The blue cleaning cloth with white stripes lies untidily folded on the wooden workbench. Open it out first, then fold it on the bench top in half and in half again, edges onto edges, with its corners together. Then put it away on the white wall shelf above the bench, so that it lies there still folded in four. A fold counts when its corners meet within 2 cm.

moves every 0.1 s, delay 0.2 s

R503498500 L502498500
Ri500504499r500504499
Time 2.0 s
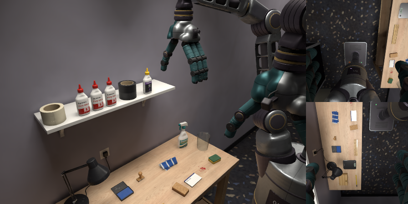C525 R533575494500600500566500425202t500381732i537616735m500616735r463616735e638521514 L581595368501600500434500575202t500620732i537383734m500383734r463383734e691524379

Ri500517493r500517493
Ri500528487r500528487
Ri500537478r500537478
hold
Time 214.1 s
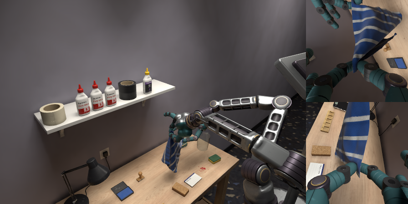C525 R559733581431564468435463566000t500485733i537624732m500512736r463624733e714652554 L531694539461570559506566425000t500516733i537375732m500489736r463376732e633643399

R503485534517495500500 L520505515503481483500
R500486534519494499500 L520505516505481485500
R496487534522493498500 L521506517507480487500e511492520
R493487533523492497500 L522508518508480488500
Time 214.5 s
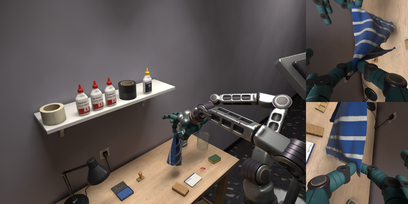C525 R561727596432571479431448550000t500485733i537624732m500512736r463624733e713650553 L539698545463577552543564436000t500516733i537375732m500489736r463376732e639637409

R491488532523492497500 L522508518509480488500
R490490531523492498500 L523508521509480488500
R489492530524492498500 L524509522509480488500
R488493527524492498500 L524509522508480488500
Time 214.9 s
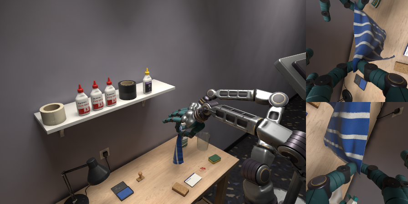C525 R558723611437577494424440523000t500485733i537624732m500512736r463624733e706645553 L547701553461577550570560462000t500516733i537375732m500489736r463376732e645632417

R487493525524492498500 L523509522508480488500
R487494521524492498500 L523510522509480488500
R487495519523492497500 L522510521509481488500
R487496516521491495500 L521510520509483489500
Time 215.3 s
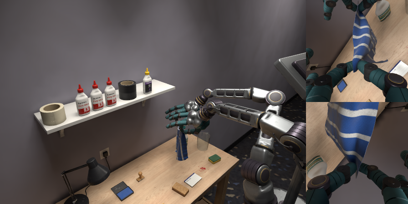C525 R552721623439579511421440492000t500485733i537624732m500512736r463624733e700642553 L556706563460579547588548494000t500516733i537375732m500489736r463376732e652629427

R487497514518491493500 L520511520509485491500
R487498513516492491500 L520512521509485491500
R487499512516492491500 L519511522509485491500
R487500510517492491500 L519512522509486491500
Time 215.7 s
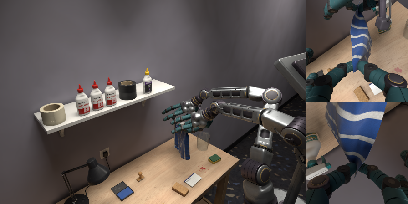C525 R547721630443579524419452466000t500485733i537624732m500512736r463624733e693637552 L565712572461579548592532523000t500516733i537375732m500489736r463376732e658627436

R489501509517492491500 L519513521509486492500
R490502507516492490500 L518513521509486492500
R490503506516491490500 L518513522509486492500e508504523
R491505506516491491500 L517514523509485491500
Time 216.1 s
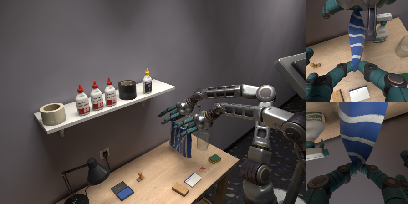C525 R542722636451580535419473447000t500485733i537624732m500512736r463624733e681631549 L572718582461578549587515546000t500516733i537375732m500489736r463376732e664626445

R492505505515492492500 L516513522509486492500e507505522
R496502502510495495500 L511508513506492495500
L505501503
hold
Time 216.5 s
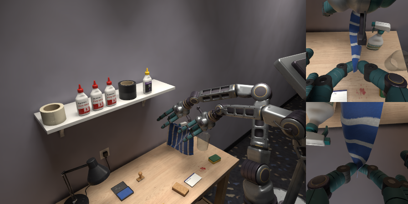C525 R538725639456577545425496434000t500485733i537624732m500512736r463624733e670626544 L579724592460577550576498565000t500516733i537375732m500489736r463376732e668628453

L501497498
hold
R500499499
R499499498 L499499499
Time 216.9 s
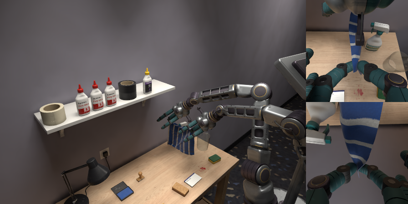C525 R539724639456577547425497434000t500485733i537624732m500512736r463624733e669624543 L579724592460576551576497565000t500516733i537375732m500489736r463376732e668627454

L499499498
R499498498 L499498498
hold
hold
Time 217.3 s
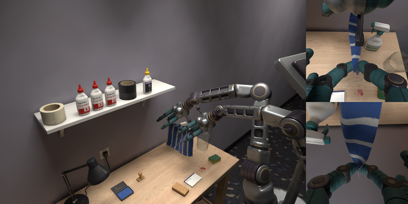C525 R538725639456577547425497434000t500485733i537624732m500512736r463624733e668624543 L579724592460577551576497565000t500516733i537375732m500489736r463376732e668628454

hold
R501498498
hold
hold
